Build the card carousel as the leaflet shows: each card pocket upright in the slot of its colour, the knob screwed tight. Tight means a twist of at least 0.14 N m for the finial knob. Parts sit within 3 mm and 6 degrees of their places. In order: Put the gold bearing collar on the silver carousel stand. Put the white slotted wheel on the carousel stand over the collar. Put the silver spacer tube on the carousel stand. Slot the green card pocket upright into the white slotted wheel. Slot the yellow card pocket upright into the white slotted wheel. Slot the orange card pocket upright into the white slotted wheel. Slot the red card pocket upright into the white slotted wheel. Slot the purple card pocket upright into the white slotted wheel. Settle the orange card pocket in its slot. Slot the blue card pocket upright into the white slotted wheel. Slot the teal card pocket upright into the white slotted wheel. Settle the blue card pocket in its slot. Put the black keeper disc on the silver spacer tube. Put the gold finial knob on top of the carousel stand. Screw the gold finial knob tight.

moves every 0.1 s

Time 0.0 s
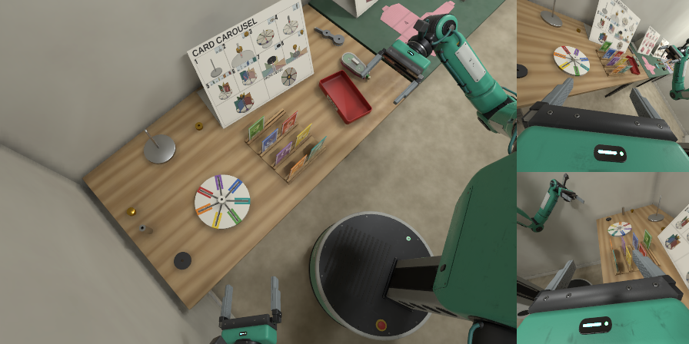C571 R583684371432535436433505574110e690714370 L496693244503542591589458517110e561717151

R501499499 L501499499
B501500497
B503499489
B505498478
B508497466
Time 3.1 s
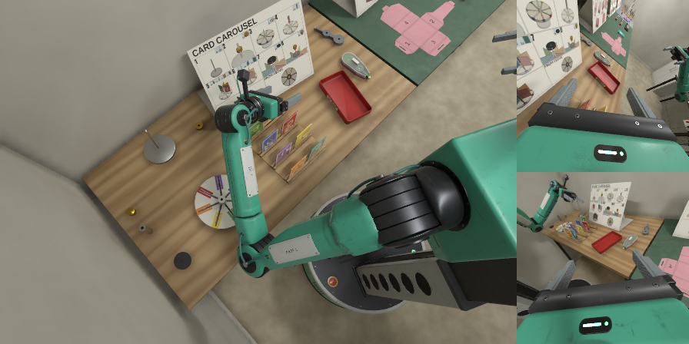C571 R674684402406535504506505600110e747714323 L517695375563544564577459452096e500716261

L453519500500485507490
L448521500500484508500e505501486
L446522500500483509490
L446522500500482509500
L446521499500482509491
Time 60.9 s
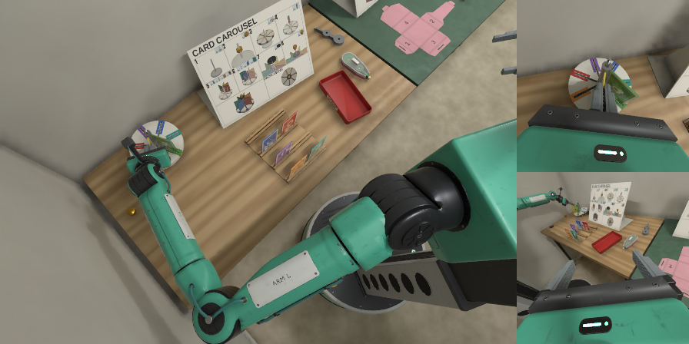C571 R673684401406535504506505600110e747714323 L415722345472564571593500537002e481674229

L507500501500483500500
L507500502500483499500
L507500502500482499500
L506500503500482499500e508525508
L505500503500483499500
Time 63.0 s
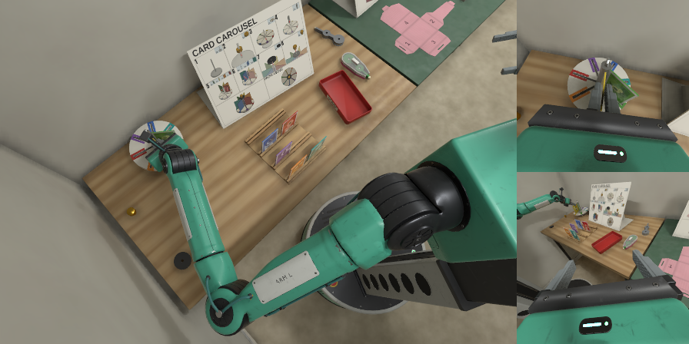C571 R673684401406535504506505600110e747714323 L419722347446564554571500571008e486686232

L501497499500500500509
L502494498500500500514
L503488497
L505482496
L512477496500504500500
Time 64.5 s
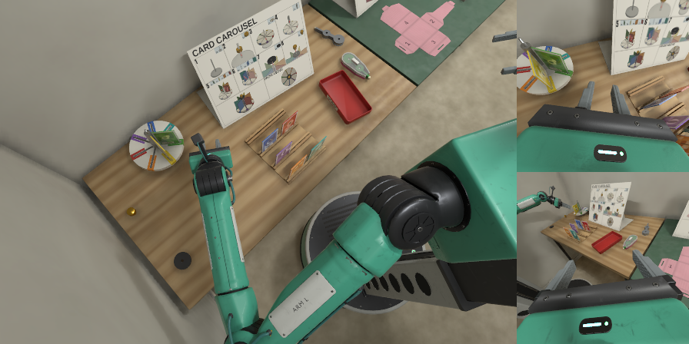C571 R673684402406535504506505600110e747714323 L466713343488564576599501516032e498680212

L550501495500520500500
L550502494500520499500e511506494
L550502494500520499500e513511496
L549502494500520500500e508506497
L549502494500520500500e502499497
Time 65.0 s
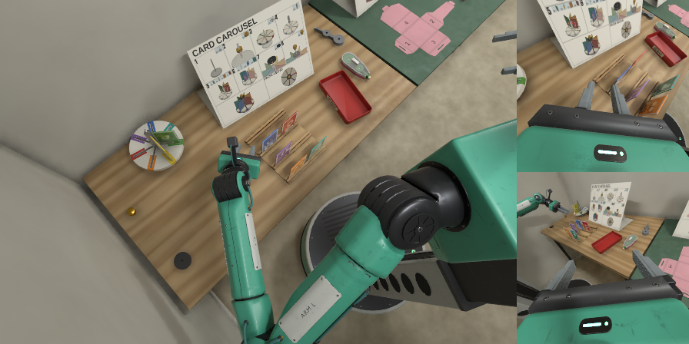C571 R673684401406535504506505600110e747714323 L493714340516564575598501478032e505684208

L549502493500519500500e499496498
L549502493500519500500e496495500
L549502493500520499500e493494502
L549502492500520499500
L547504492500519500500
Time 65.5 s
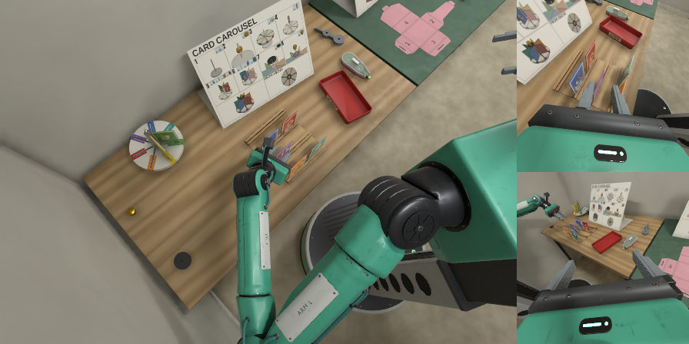C571 R673684401406535504506505600110e747714323 L520716336543564564583500444032e502682209

L543508493500517500500
L528513495500511500500
L512517497500506500500
L503512498
L501503499
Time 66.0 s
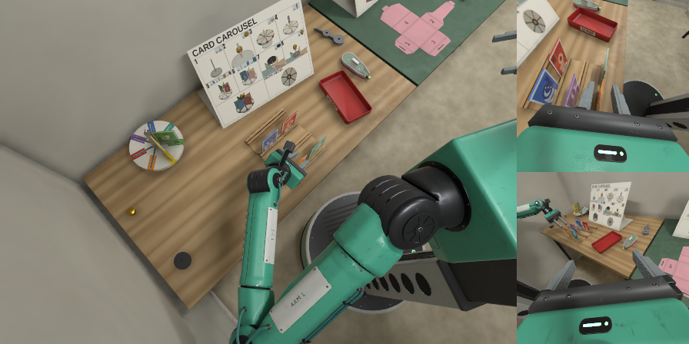C571 R673684402406535504506505600110e747714323 L533723334554564555571500430032e499682212

hold
hold
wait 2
L499500499
L499500500
hold
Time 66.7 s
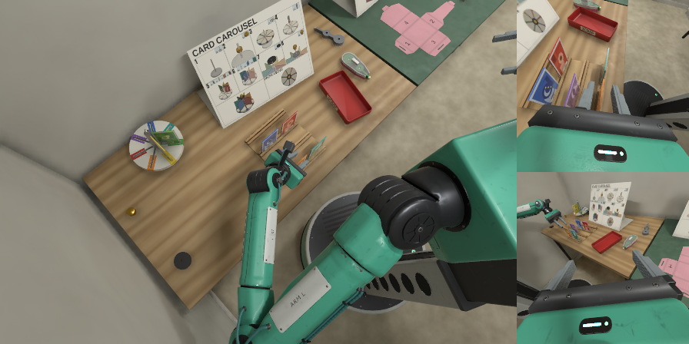C571 R673684401406535504506505600110e747714323 L533723335554564555571500430032e499682212

hold
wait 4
L500507499500501500492
L501515499500502500486
L502516499e498502503
L501515499500501500500
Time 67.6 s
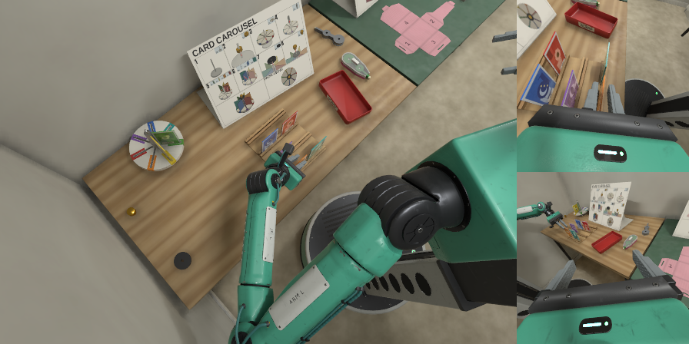C571 R673684401406535504506505600110e747714323 L533728335555564554570500429018e499683213

L501509499500501500500
hold
L500499499
hold
L500499499500500500482
hold
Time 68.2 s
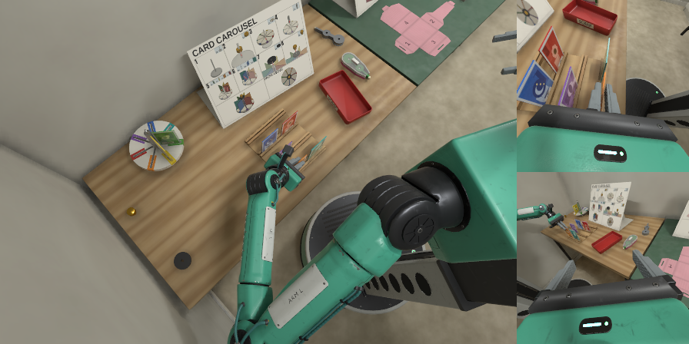C571 R673684401406535504506505600110e747714323 L533730335555564553569500428002e499684213

hold
hold
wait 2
L500489499
L499478497
L490473487500498500500
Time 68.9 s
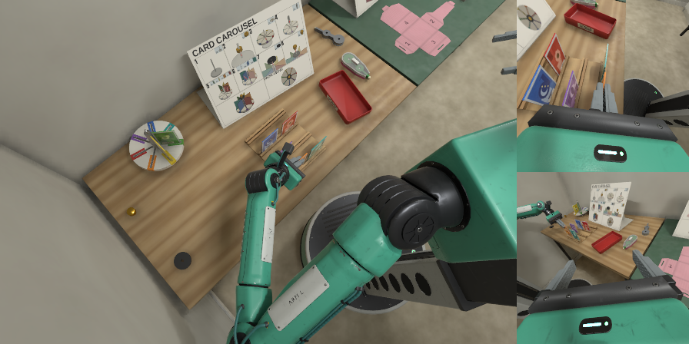C571 R673684402406535504506505600110e747714323 L532724334555564553570500428002e498682213

L478474478500495500500e535508473
L466483474501493500500e552526474
L456492477501492500500e540520483
L448496487500491500500
L444498498499491500500
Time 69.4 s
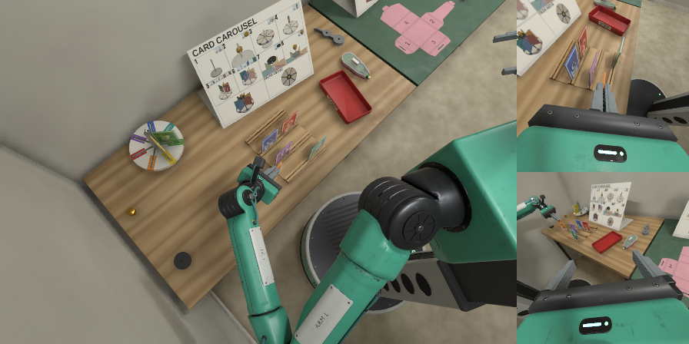C571 R674684401406535504506505600110e747714323 L509717323547564561579500439002e515688202

L443497502500492500500
L443496502500492500500
L443496502500491500500
L444496502500491500500
L444496502500491501500
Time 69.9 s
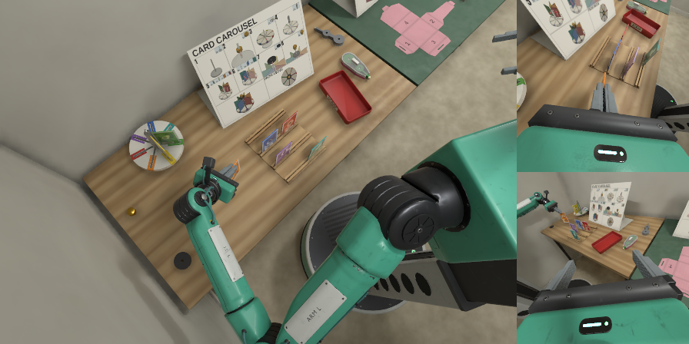C571 R673684401406535504506505600110e747714323 L478715325537564567588499452002e507688208

L444496502500491501500
L444496502500491501500e480493514
L444496501500492500500e479491514
L444495501500492500500
L444496502500491501500
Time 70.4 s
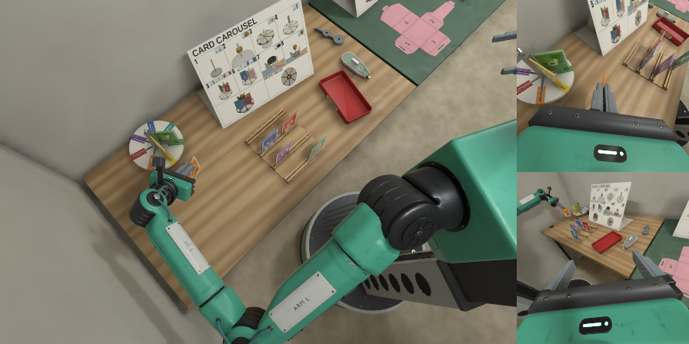C571 R673684401406535504506505600110e747714323 L446713326526564572594499466002e496684217

L445496502500491501500
L445496502500491501500
L446496508500491500500
L449496516500491500500
L458499528500491501500
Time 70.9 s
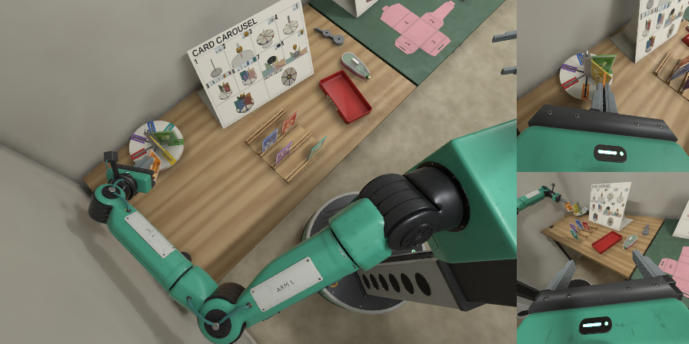C571 R673684401406535504506505600110e747714323 L417711331514564576598499482002e483678230

L469503536500492501500
L483507530500495501500
L495511519
L501508508500499501500
L502502502
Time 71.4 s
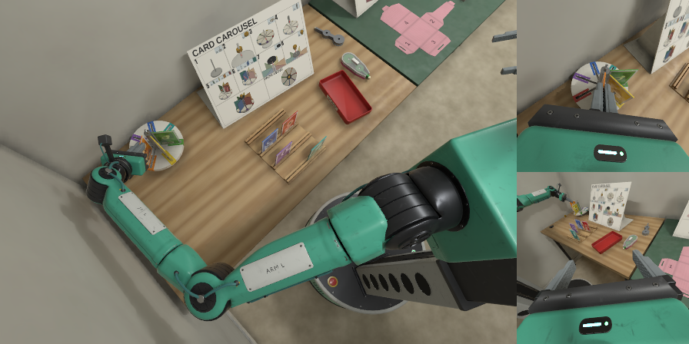C571 R673684401406535504506505600110e747714323 L410716342509564576599500488002e476675241

hold
hold
hold
hold
L502498499
L503498500
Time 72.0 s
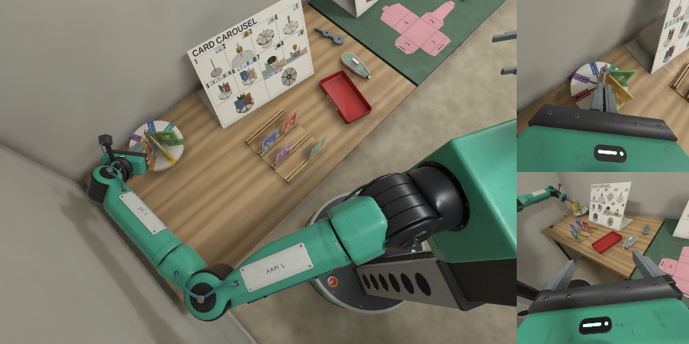C571 R673684401406535504506505600110e747714323 L410716343509564576599500488002e476675241

hold
hold
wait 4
L501501502500499500500
L501504504
L501505503
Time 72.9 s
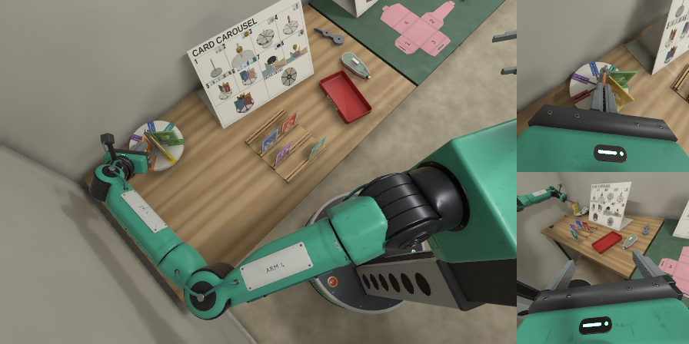C571 R673684401406535504506505600110e747714323 L410717344508564576599500489002e476675241

L501506500
L502507499
L501508499
L501507500
L501505500
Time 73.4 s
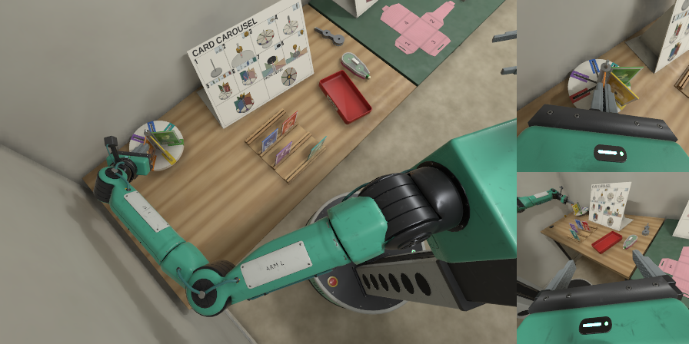C571 R673684401406535504506505600110e747714323 L410722344508564576599500489002e476677242

L501503499
hold
hold
L501499499500498500500
L501499499500496500500
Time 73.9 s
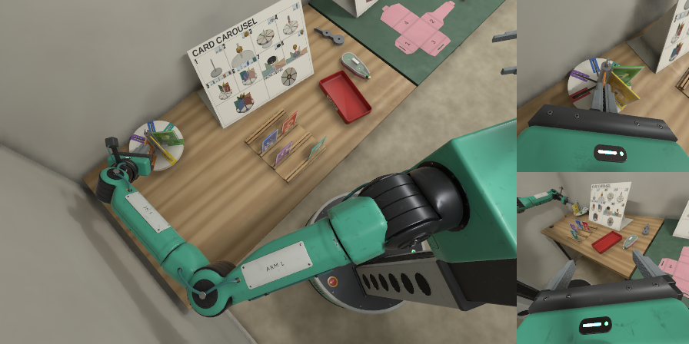C571 R673684401406535504506505600110e747714323 L410722344507564577600500491002e477678242

L502499499500494500500
L503499499499492500500
L504499498499489500500
L505499498500485500500
L506499499500483500500
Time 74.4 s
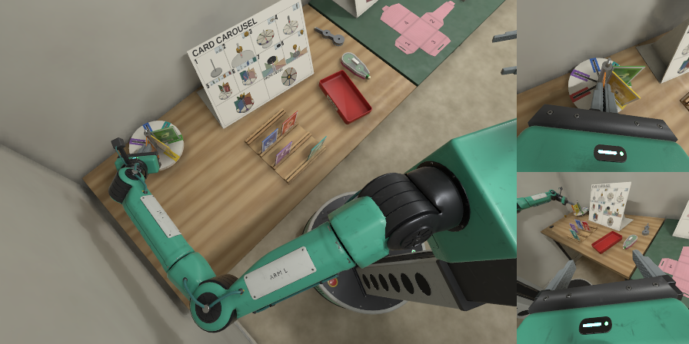C571 R673684401406535504506505600110e747714323 L412722344490564576599500513002e479676235

L506499499500483500500e501482484
L506499500500483500500e498477487
L506499500499483500500e497478491
L507499501499483500500e496480495
L507499501500483500500e498490498
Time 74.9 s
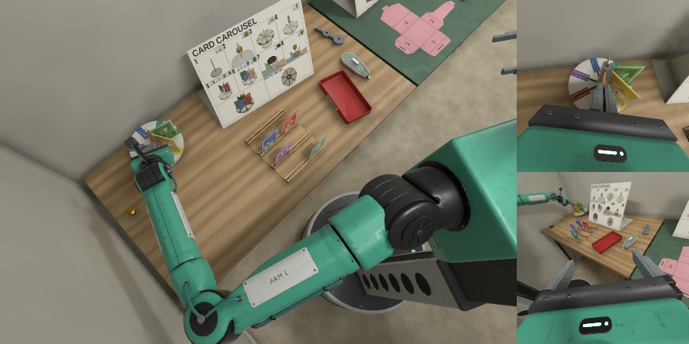C571 R673684401406535504506505600110e747714323 L416722345466564569590500544002e479666228

L507499501500483499500e502506500
L506500502500483499500e506521502
L506500502500483499500e508528505
L505500502500484499500e507528508
L504500502500487500500e505521508
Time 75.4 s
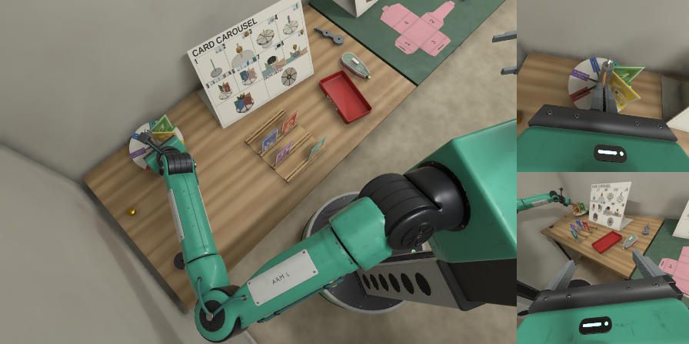C571 R673684401406535504506505600110e747714323 L418722347447564556572500569002e482676230

L503499501500492500500
L502499500500498500500
L501499499500502500500
L501499499
hold
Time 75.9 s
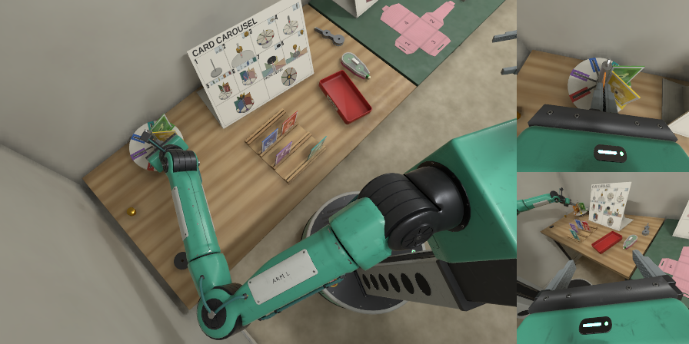C571 R673684401406535504506505600110e747714323 L419722347445564554570500571002e483679231

hold
L501499500500501500514
L501499499500501500507
hold
hold
